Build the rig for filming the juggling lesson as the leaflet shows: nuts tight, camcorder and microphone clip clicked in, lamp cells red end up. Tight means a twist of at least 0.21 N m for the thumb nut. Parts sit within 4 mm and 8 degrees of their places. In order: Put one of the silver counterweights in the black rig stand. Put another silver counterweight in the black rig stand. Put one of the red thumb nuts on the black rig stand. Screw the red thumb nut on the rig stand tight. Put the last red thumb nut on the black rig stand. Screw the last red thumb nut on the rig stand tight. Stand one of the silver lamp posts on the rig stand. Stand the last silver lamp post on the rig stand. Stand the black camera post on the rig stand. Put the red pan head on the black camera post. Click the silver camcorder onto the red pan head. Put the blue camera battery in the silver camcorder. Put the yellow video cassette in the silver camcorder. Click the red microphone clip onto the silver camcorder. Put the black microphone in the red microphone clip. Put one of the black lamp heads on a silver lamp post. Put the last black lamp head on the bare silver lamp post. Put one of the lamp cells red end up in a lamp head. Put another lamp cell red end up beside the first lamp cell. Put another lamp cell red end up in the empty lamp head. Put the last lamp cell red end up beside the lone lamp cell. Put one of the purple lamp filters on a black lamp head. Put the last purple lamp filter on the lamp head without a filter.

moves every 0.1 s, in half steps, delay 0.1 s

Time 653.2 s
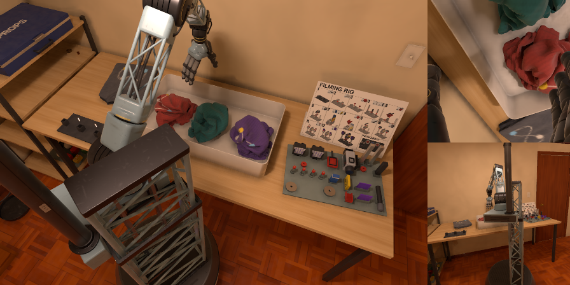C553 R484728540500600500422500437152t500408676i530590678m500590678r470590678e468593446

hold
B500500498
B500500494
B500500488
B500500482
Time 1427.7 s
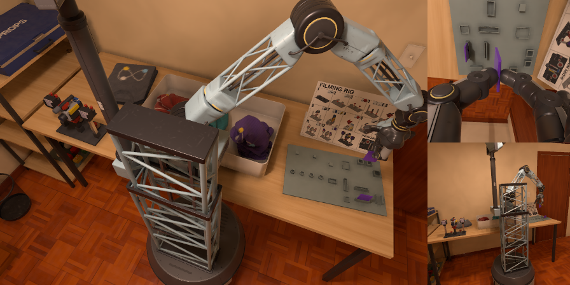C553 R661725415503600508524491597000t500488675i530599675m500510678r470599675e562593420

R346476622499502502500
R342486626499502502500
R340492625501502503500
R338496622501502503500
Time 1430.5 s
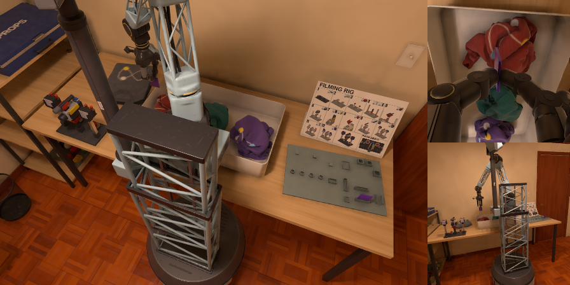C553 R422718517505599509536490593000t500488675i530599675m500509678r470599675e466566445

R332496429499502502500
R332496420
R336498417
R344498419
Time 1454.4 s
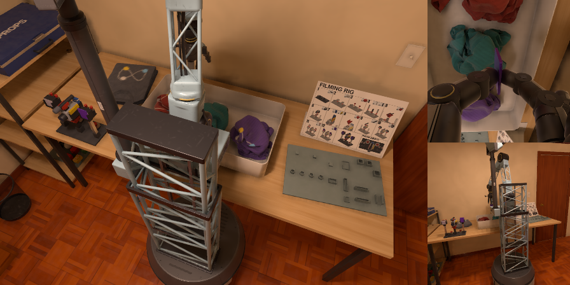C553 R475712522506599508533490594000t500488675i530608670m500509677r470597676e482563434

R323502517
R325504509501502503500
R326504501501502503500
R327504495e456522563
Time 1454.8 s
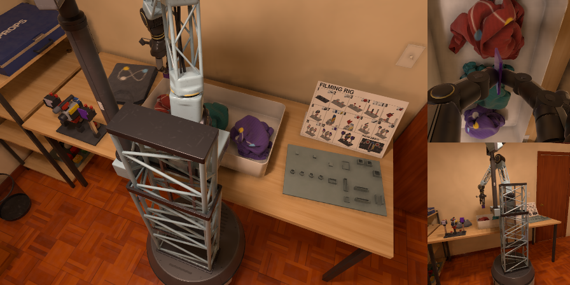C553 R439713526505600508535490593000t500488675i530608670m500509677r470597676e476566445

R330504490499502502500
R331506483e447530565
R330506474
R334504472501502503500
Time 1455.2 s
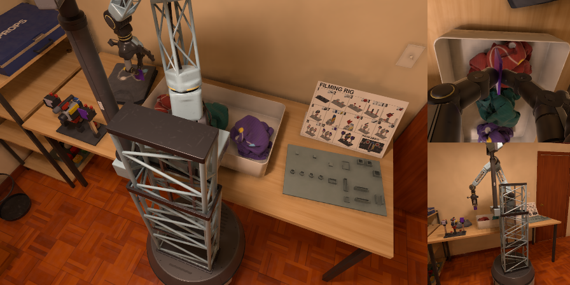C553 R404713524506600508536491593000t500488675i530608670m500509677r470597676e465571458

R334504467
R330502465e413542543
R327498464502502501500
R322496464
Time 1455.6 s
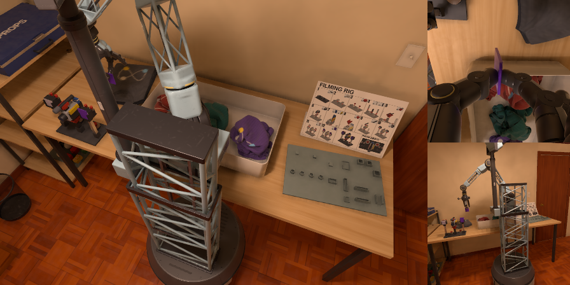C553 R369714518505600508537491592000t500488675i530608670m500509677r470597676e448579468

R317500461
R313504464e381576525
R316506463
R323504462
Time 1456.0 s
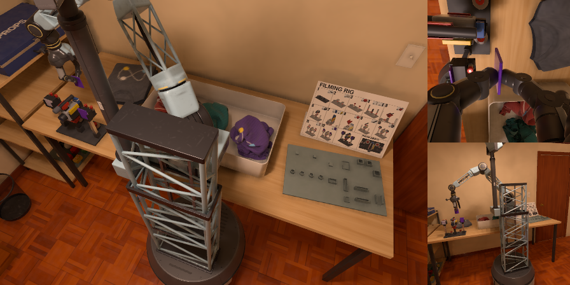C553 R332714510506599508538490592000t500488675i530608670m500509677r470597676e425592474

R344502465501500503500
R372506472
R415530484
R452550490
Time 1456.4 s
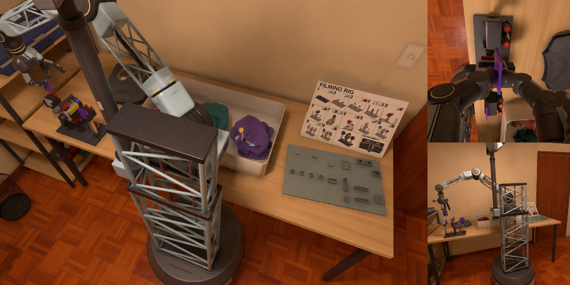C553 R299715503506600508538490592000t500488675i530608670m500509677r470597676e401609473

R482552496
R498538499e495516511
R503520499
hold
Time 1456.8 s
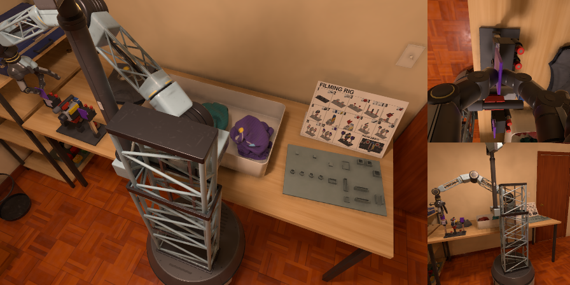C553 R292725502506599508538490592000t500488675i530608670m500509677r470597676e395617473

hold
hold
hold
R502498501
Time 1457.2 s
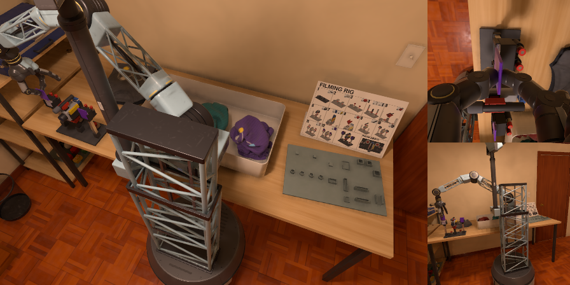C553 R292726502505600508538490592000t500488675i530608670m500509677r470597676e395617474

R504498502
hold
hold
hold
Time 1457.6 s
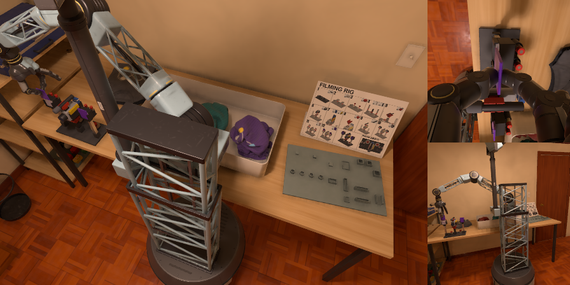C553 R293725502505600508538490592000t500488675i530608670m500509677r470597676e395617474

R501502498499500502500
R503506499
R504512502498500504500
R503514504496500503500
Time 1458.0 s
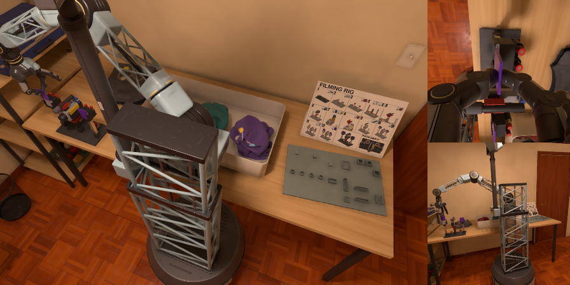C553 R293726502504600508538491592000t500488675i530608670m500509677r470597676e396617474

R502512501
R500508500499500502500
hold
hold
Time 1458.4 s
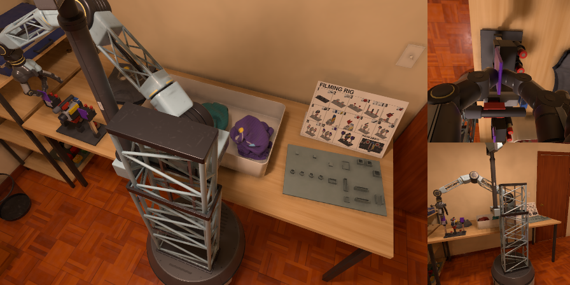C553 R293729502503600507538493592000t500488675i530608670m500509677r470597676e396617476

hold
hold
R502498501
R504498502
R504500502
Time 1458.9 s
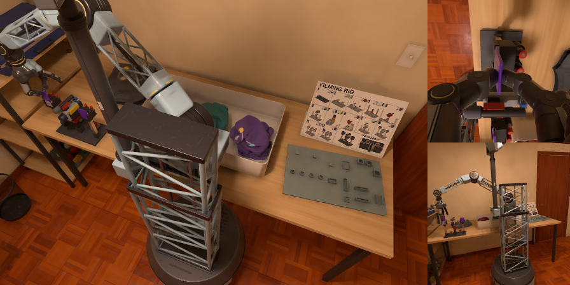C553 R293729502503600507539493592000t500488675i530608670m500509677r470597676e396617476

hold
R502504501
R502506501
R502508501
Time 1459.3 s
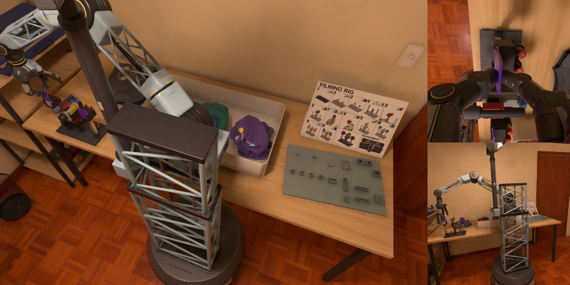C553 R293729503503600507539493592000t500488675i530608670m500509677r470597676e397617476

R500506500
R500506500
R501508498
R501512498
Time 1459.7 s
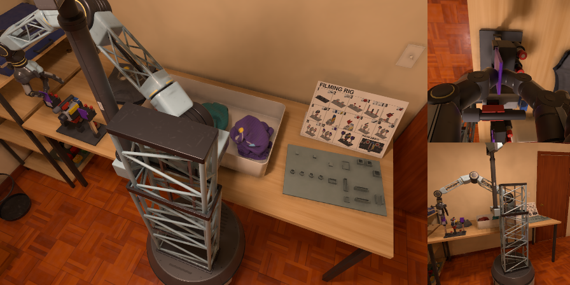C553 R293731503503600507539493592000t500488675i530608670m500509677r470597676e396618476

R501512498
R501512498
R501510498
R501510498
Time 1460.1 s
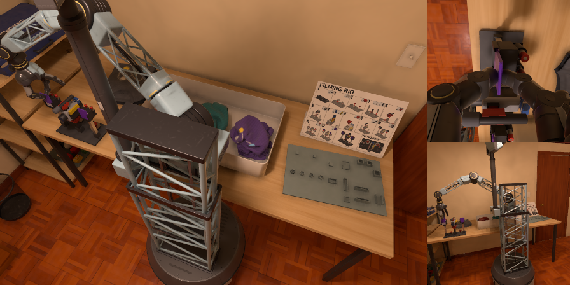C553 R294734503503600507539493592000t500488675i530608670m500509677r470597676e396619476

R501510498
R501512498
R501510498
R501508498
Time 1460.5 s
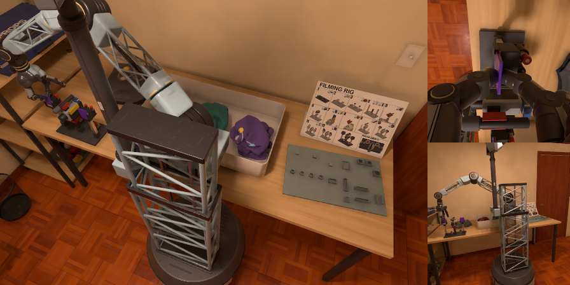C553 R294736502503600507539493592000t500488675i530608670m500509677r470597676e395620476

hold
R501502498
hold
hold
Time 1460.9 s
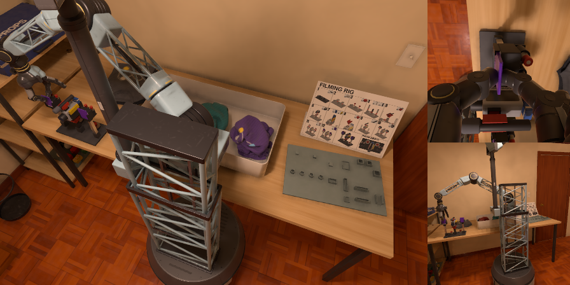C553 R294737502503600507539493592000t500488675i530608670m500509677r470597676e395620476

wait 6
Rt500505498m500492496
R500498500t500500499m500499500
Rt500499500m500501500
R500498500
Rt500499500m500501500
hold
Rt500495500i500501499m500505500r500502499
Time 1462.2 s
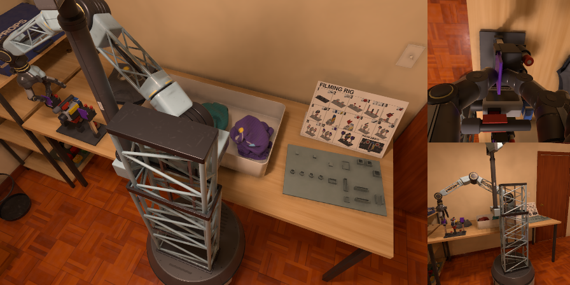C553 R293737502503600507539493592001t500487675i530608670m500511678r470597676e395620476

Rt500492500i500508494m500508500r500514492
Ri500510493r500520487
Ri500511491r500520487
Ri500508493r500514490
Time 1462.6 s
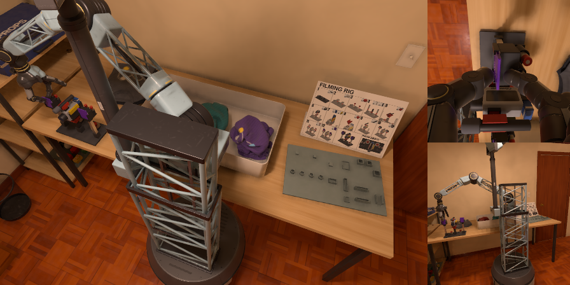C553 R293737502503600507539493592014t500480675i530615665m500518678r470609669e395620476

Ri500505496r500508493
Ri500509492r500504496
Rr500504497
Ri500505496r500503497
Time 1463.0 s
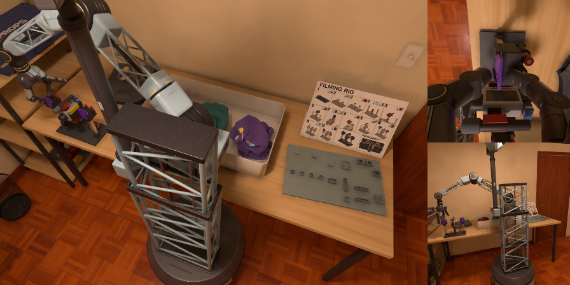C553 R293737502503600507539493592018t500478675i530621661m500519678r470620661e395620476

R500498500r500504496
R500496500i500501499r500502498
R500494500
R502488501
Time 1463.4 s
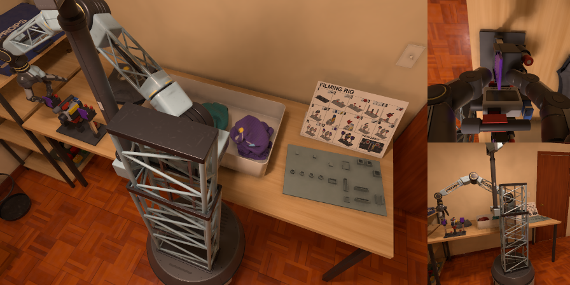C553 R293737502503600507539493592018t500478675i530625657m500519678r470624657e395620476

R502482501
R502478501
R500478500
R500480500
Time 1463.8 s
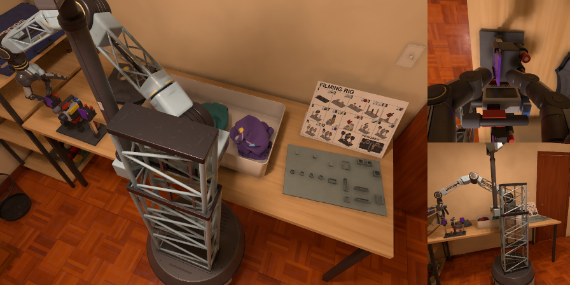C553 R293733502502600507539493592018t500478675i530625657m500519678r470624657e396619476

R501480498
R501484498
R501490498
hold
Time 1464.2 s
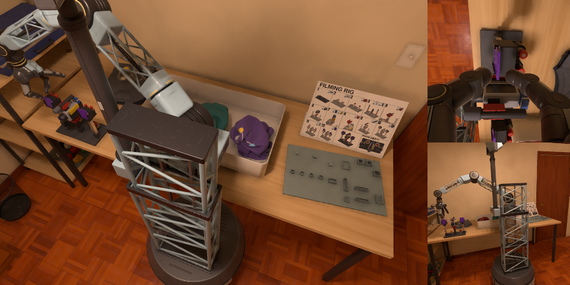C553 R293730502502600507539493592018t500478675i530625657m500519678r470624657e396617475

hold
R502492501t500498500m500503500
R502484501t500494500m500506500
R501472498t500491500m500509500
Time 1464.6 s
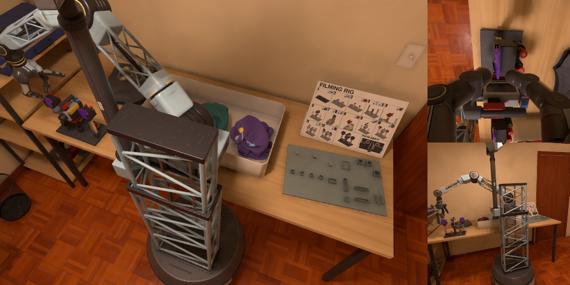C553 R293729502503600507539493592019t500478675i530625657m500520678r470624657e396617475

R500464496498500499500t500489500m500511500
R497456492497500501500t500488500m500511500
R493454486497500501500t500488500m500511500e510488498
R490454475497500501500t500488500m500511500
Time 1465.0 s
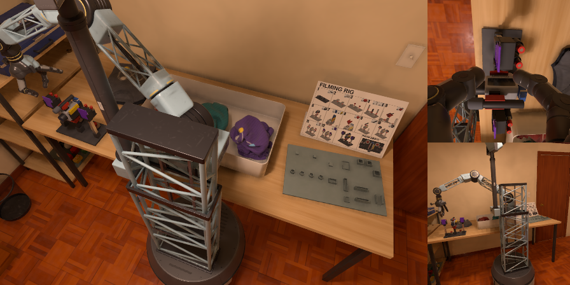C553 R293722502502600506539494592041t500467676i530625657m500532678r470624657e398614474

R482458467497500501500t500488500m500511500
R477466460t500488500m500512500
R475476455497498501500t500488500m500512500
R475484450t500488500m500512500
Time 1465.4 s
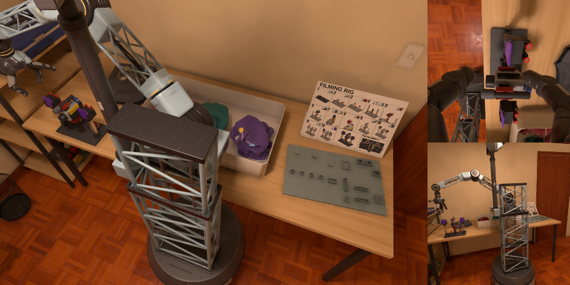C553 R290714495501600504539496592069t500453676i530625657m500545678r470624657e398612471

R475486450497500501500t500488500m500511500
R474490448497500501500t500488500m500511500
R475492450497500501500t500487500m500511500
R476492453497498501500t500487500m500511500
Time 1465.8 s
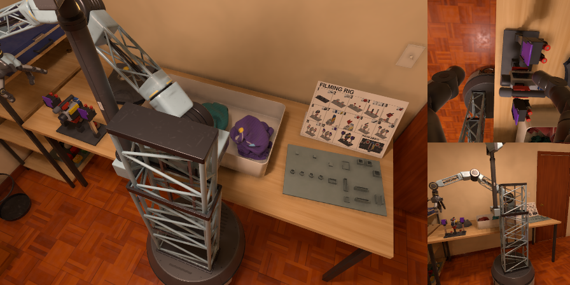C553 R284711485501600503538497592097t500439676i530625657m500559678r470624657e394612467

R477490456497500501500t500488500m500511500
R481490462497500501500t500488500m500511500
R485492471t500488500m500511500
R491494482t500490500m500511499
